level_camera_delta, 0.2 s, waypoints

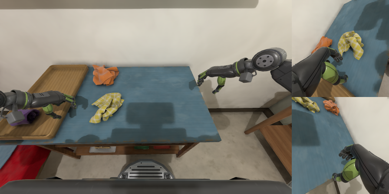R 303 388 370, 0 100 0, -70 0 71, 60, tips 15 9 124, 21 84 125, 4 84 125, -13 85 122, -28 86 109. L -361 423 255, 0 100 0, -59 0 -81, 51, tips 15 -13 124, 23 -79 125, 6 -80 125, -10 -40 66, -21 -39 60. Base. Head 0 51. Camera 1291, 0 78 62, 100 0 0

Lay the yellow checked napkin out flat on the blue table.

R500500500500500500501t500500500i500500500m500500500r500500500l500500500 L533513499500511500492t500496500i500505500m500505500r500500500l501500500 B500500500 E500499
